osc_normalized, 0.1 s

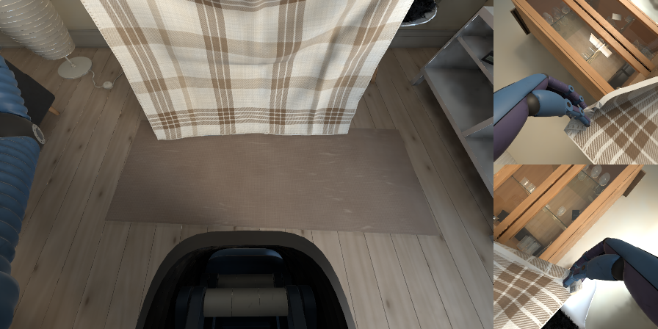R 1087 -592 862, 67 23 -70, 67 23 71, 7, tips 12 30 144, 15 52 143, 5 53 142, -11 47 137. L 1081 539 847, 67 -28 -69, -63 28 -72, 8, tips 13 -23 144, 23 -46 143, 6 -46 143, -11 -47 139. Camera 281 -1 980, 41 -1 -91, -1 -100 0

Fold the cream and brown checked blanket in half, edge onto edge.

[0.097, 0.042, 0.124, 0.013, -0.035, -0.001, 1.00, 0.000, 0.000, 0.000, 0.000, 0.000, 0.000, 0.000, 0.000, 0.000, 0.000, 0.000, 0.000, 0.102, 0.051, 0.133, -0.015, -0.035, 0.025, 1.00, 0.000, 0.000, 0.000, 0.000, 0.000, 0.000, 0.000, 0.000, 0.000, 0.000, 0.000, 0.000]
